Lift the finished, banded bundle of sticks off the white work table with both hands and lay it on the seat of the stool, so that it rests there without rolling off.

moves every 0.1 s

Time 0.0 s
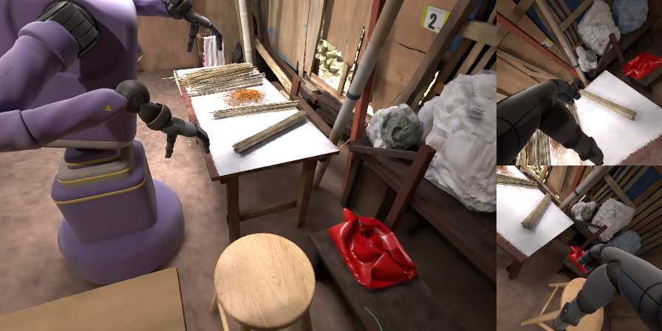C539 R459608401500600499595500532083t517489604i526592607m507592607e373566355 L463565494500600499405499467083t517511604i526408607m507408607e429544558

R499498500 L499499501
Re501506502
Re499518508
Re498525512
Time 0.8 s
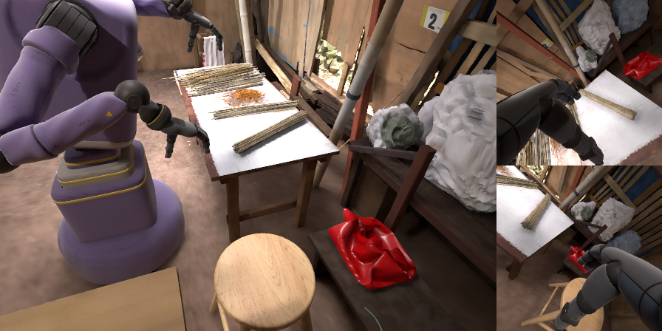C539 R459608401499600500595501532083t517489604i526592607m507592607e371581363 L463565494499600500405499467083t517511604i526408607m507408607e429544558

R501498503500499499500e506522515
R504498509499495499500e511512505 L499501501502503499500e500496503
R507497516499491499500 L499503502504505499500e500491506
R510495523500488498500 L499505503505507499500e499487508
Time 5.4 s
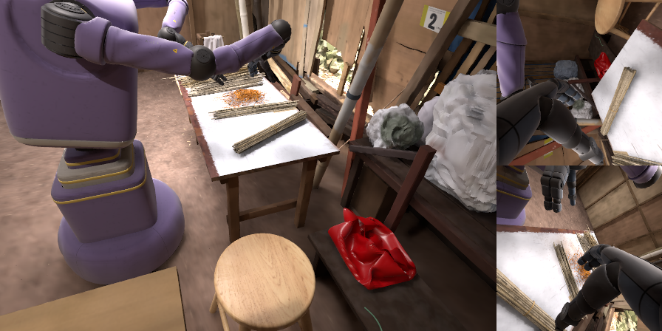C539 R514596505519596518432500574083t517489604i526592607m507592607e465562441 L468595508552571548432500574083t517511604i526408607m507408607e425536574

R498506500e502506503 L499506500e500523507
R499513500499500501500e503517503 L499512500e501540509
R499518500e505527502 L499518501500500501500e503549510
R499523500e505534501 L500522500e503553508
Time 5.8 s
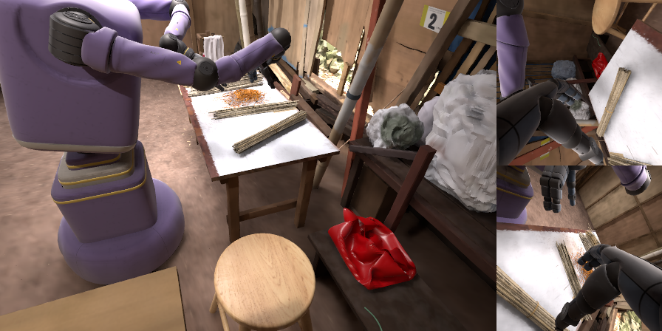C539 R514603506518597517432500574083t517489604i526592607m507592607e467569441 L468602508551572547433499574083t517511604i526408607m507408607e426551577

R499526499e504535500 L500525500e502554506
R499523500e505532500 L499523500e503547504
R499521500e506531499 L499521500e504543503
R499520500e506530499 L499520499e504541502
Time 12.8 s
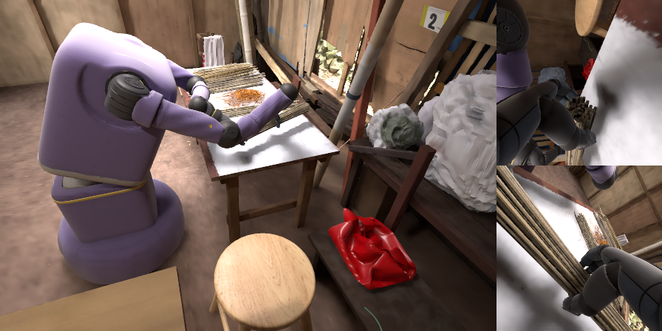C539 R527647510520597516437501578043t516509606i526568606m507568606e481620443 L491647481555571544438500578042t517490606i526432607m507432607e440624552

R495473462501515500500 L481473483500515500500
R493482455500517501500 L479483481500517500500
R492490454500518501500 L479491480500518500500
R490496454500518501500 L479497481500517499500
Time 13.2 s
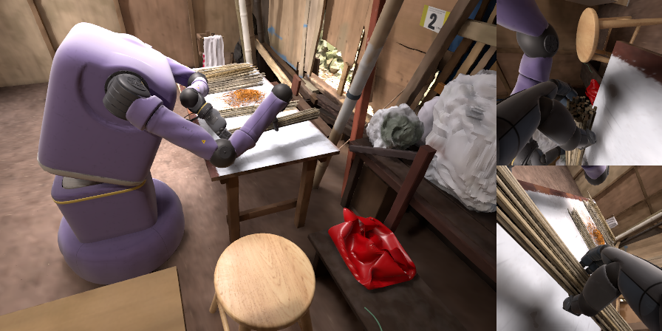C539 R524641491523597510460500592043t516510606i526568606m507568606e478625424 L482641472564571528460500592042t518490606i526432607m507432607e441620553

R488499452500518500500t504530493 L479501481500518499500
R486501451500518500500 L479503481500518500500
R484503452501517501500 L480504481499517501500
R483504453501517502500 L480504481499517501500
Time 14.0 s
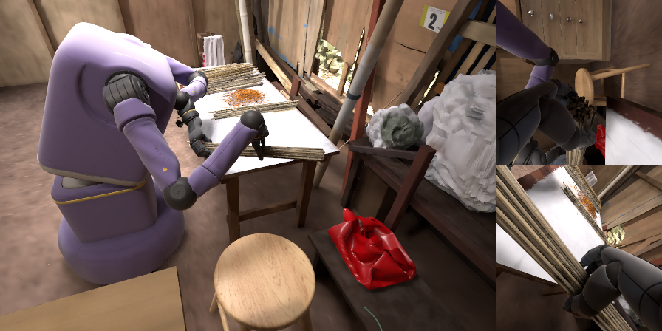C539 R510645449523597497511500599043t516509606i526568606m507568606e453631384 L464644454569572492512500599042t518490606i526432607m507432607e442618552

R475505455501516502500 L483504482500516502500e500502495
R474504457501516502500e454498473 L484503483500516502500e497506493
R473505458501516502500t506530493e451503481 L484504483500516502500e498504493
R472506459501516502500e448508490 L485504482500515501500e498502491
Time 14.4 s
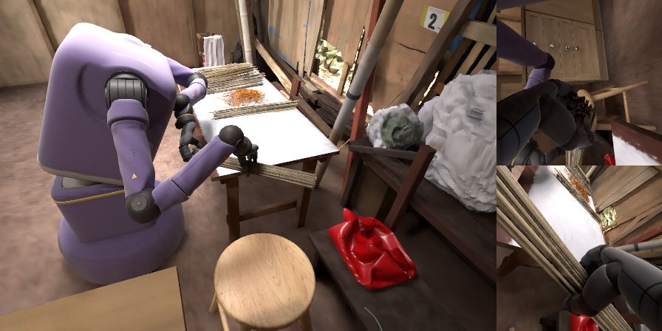C539 R500648430520598493534500594043t516509606i526568606m507568606e433629372 L456645445563574477535500594042t518490606i526432607m507432607e442619549

R471508458501516502500e446512497 L485506482500515501500e496506489
R470511459501516502500 L485510482500516501500e492512488
R469516462501515502500 L486515482500515502500e491513487
R471524467501514502500 L487522484500513501500t499470493e489517487
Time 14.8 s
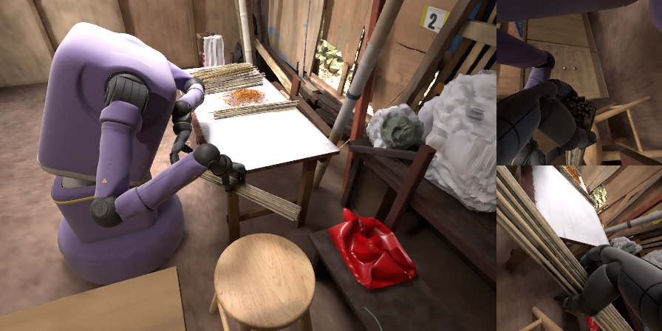C539 R488654412516598490555500584043t516509606i526568606m507568606e408634372 L449651437555576464555500584042t518490606i526432607m507432607e439623544

R474531471501512502500 L489529486500512501500e484523487
R480533480501509501500 L493533489500509501500e479527489
R486532488501506501500 L496532492500506500500e477526490
R490528495501503501500 L498528496500503500500e482520494
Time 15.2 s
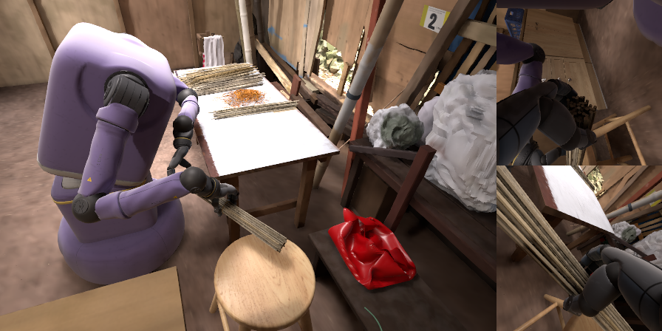C539 R481668404513598489564500577043t516509606i526568606m507568606e392637379 L445664433549577459564500576042t518490606i526432607m507432607e431633539

R494521499 L500521498e486515496
R496514501501501500500 L501514499e488512497
R497509502 L501510499e491509497
Lt498470493e495504498
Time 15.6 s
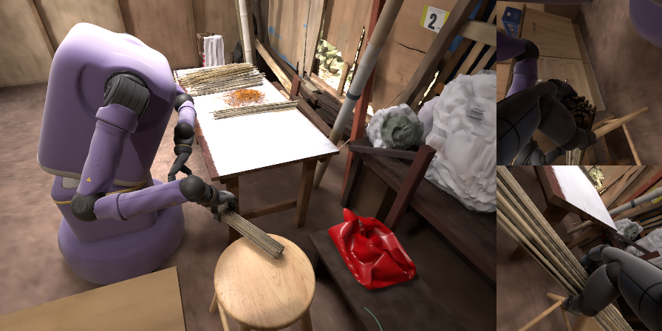C539 R481674403514598489565500576043t516509606i526568606m507568606e390639381 L445670433549577459565500576042t518490606i526432607m507432607e426639538

Rt507530493
L502500499
hold
R497501503
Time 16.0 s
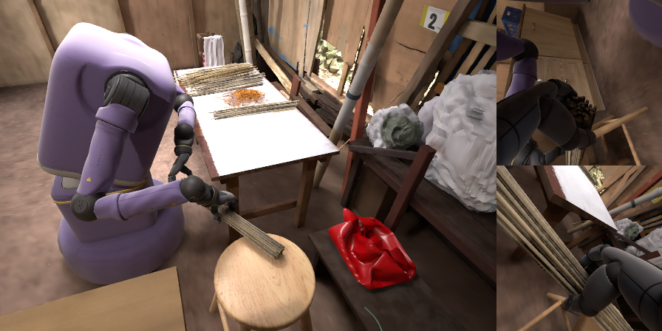C539 R481674403514598489565500576043t516509606i526568606m507568606e390639381 L445670433549577459565500576042t518490606i526432607m507432607e425639538

R497502503 L501501499
R497504503 L501503499
R497504503 L502503499
L502500499
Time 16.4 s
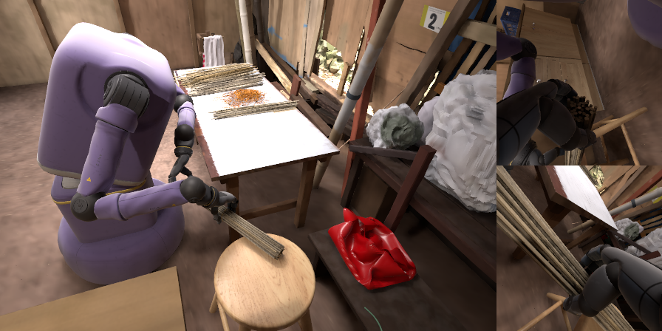C539 R481675403514598489565500576043t516509606i526568606m507568606e389639382 L445672433549577459565500576042t518490606i526432607m507432607e425639538

Rt508531493i500479494
Lt497470493
Lt497476495i500517495m500510498
Lt499491499i500507498m500504499
Lt500501500i500499500m500499500
Lt500503500i500497500m500497500
Lt500504500i500495500m500495500
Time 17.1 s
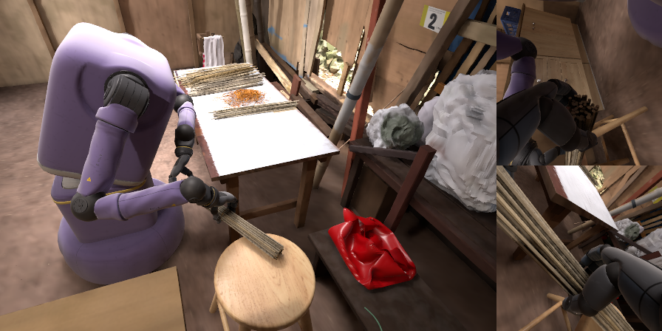C539 R480675404514598489564500577043t518509606i526568606m507568606e389639382 L446672433549576459565500576047t518493606i526431607m507431607e425639538

Lt499511500i500486500m500486500
Li500488500m500489500
Lt499508500i500492500
R500498499 Lt499505500i500494500m500494500
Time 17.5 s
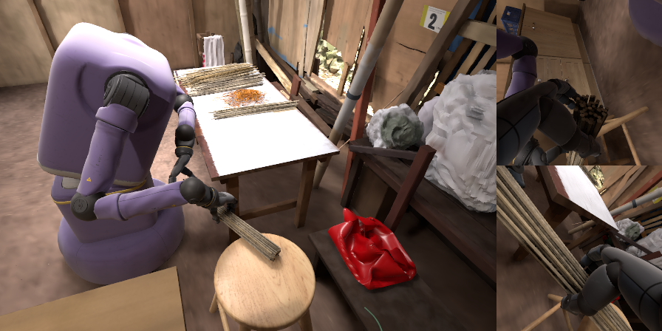C539 R480676404513599489564499576043t520509606i526567606m507567606e389639382 L446671433549576458565500576069t517504606i526419607m507419607e425639538

R503498494501501501500 L499497501t500508499i500489500m500489500
R508498487501501502500 L499494501
R513498478501500502500 L499490502
R516499472t502531493 L498486503t500501500
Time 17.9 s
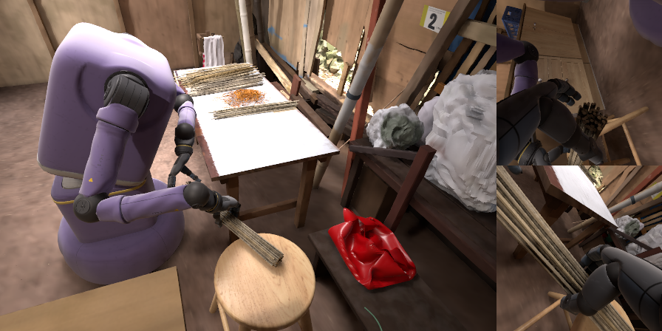C539 R483676398511599491565500576043t521509606i526567606m507567606e393638380 L446669433549577458565500576083t517511604i526409607m507409607e426639538

R519499468 L498484505
R520500466500500501500 L497483507
R521501464 L496483509
R521501464 L496482511
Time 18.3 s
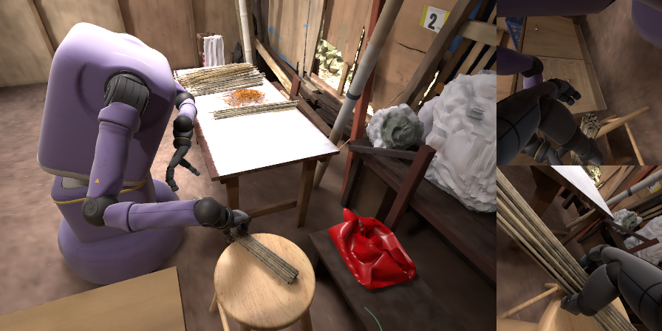C539 R492677384510599491565500576043t520509606i526567606m507567606e402636374 L445663436549576458565500576083t517511604i526408607m507408607e427638541

R521502464499500499500 L495481515
R521503465t501531493 L493480518
R518504470499500499500 L493481519
R513506477499500499500 L494484518e507494516
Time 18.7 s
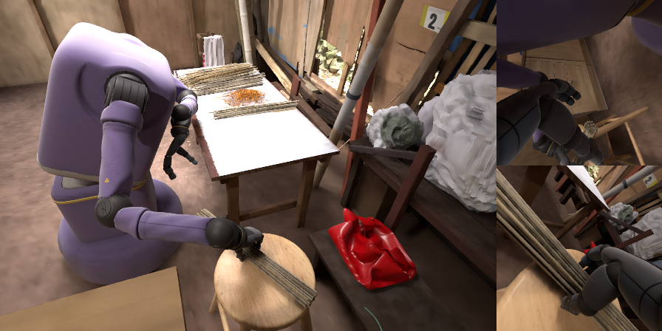C539 R501678369512599491565500576043t519509606i526568606m507568606e413633371 L442655443549576458565500576083t517511604i526408607m507408607e429637547

R507507485 L495489513e509491514
R503507491 L496492509e509491511
R500507495 L498496505
L499498502
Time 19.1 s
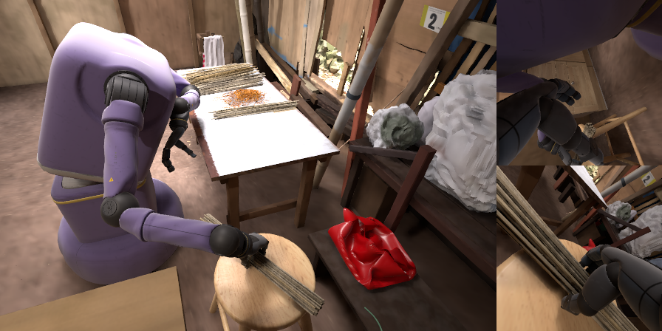C539 R504678365513599490564499576043t519509606i526568606m507568606e417632371 L441652447549576458565500576083t517511604i526408607m507408607e432634551

hold
Rt500530493
R499498500500500500500
hold
hold
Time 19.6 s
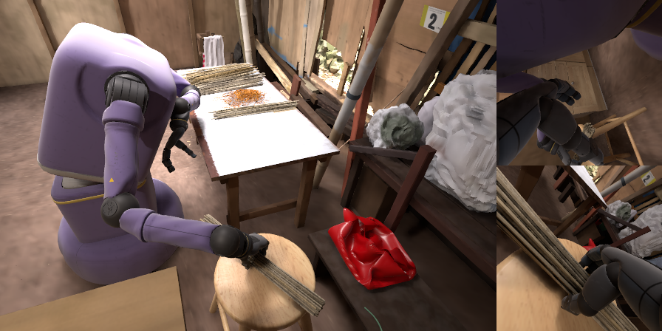C539 R504678365513599490565499576043t519509606i526568606m507568606e417632371 L441652447549577458565500576083t517511604i526408607m507408607e432634551

hold
R499497501
R499497500500500500500
hold
Rt500530494
R499497501
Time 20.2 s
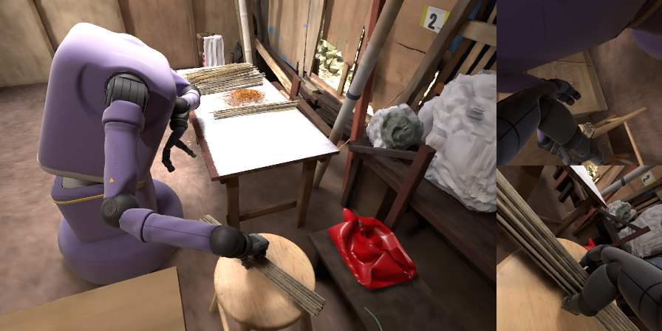C539 R504678364513599490565499576043t518509606i526568606m507568606e417632371 L441652447549576458565500576083t517511604i526408607m507408607e432634551

R499498501t499525495i500483495m500491498
Rt500510499i500494499m500496499
Rt501499500i500501500m500501500
Rt501497500i500503500m500503500
Rt501496500i500505500m500505500
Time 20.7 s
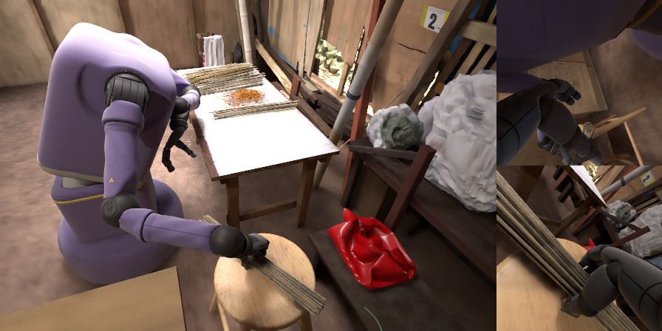C539 R504678365513599490565499576048t518506606i526570606m507570606e417632371 L441652447549576458565500576083t517511604i526408607m507408607e432634551

Rt500487499i500516500m500516500
Rt499488499i500514500m500513500
Rt499493500i500509500
Rt499499500
hold
Rt499497500i500505500m500505500
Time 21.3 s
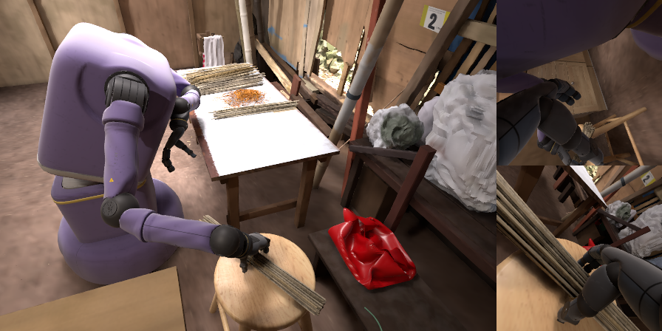C539 R504678365513599490565499576071t517496605i526583607m507583607e417632371 L441652447549576458565500576083t517511604i526408607m507408607e432634551

R498496500t500492499i500509500m500509500
R498491499499500500500t500493499
R498475499
R499459498
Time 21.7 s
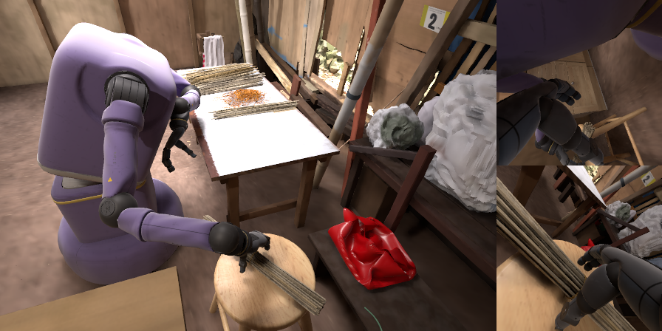C539 R504674364512599490565500576083t517489604i526591607m507591607e416630369 L441652447549576458565500576083t517511604i526408607m507408607e432634551

R500451497
R501452496
R501460496
R500471497
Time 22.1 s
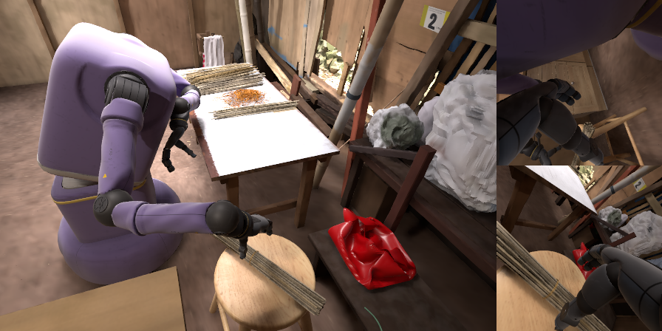C539 R504655363513599489565500576083t517489604i526592607m507592607e417624365 L441652447549576458565500576083t517511604i526408607m507408607e432634551

R500483498
R499493500
hold
hold
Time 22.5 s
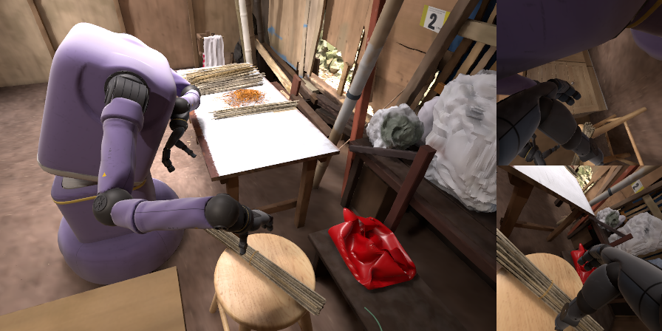C539 R505651362513599490565500576083t517489604i526592607m507592607e418623364 L441652447549576458565500576083t517511604i526408607m507408607e432634551

hold
hold
hold
R500498500
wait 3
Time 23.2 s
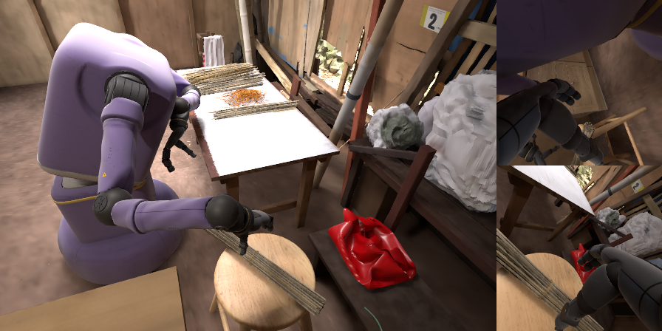C539 R505651362513599490565500576083t517489604i526592607m507592607e418623364 L441652447549576458565500576083t517511604i526408607m507408607e432634551

hold
hold
hold
hold
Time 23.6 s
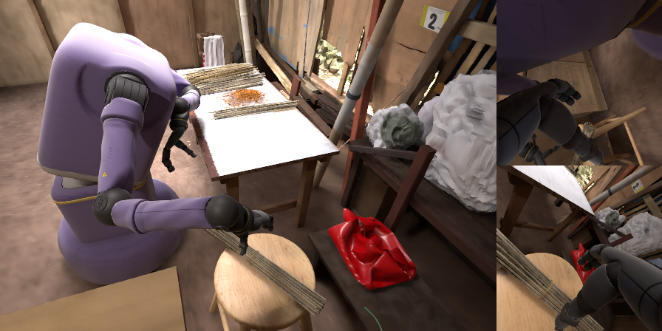C539 R505651362513599490565500576083t517489604i526592607m507592607e418623364 L441652447549576458565500576083t517511604i526408607m507408607e432634551

done
